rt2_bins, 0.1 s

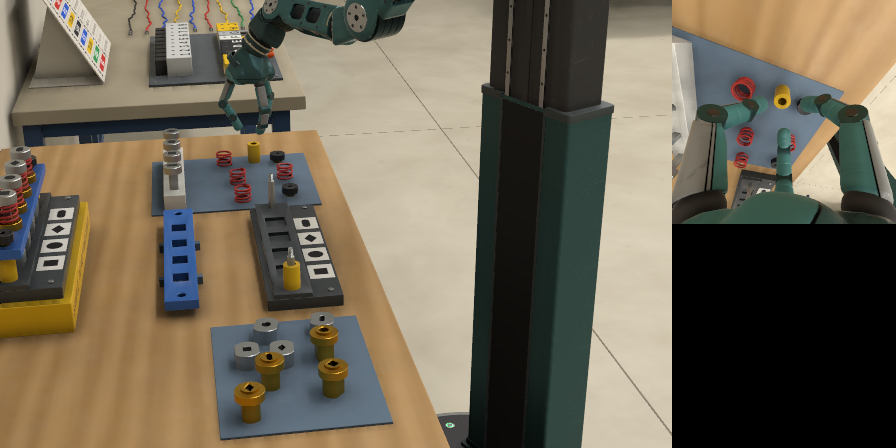R 214 -503 927, 0 1 -100, -83 56 1, 45, tips 0 -31 152, 27 15 152, -27 15 152. Base. Camera 1220 1391 1627, -49 -77 -40, -84 54 -1

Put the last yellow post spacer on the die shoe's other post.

0 128 128 125 128 128 128 178 128 128 128 128 128 128 128 128 128 128 128 128
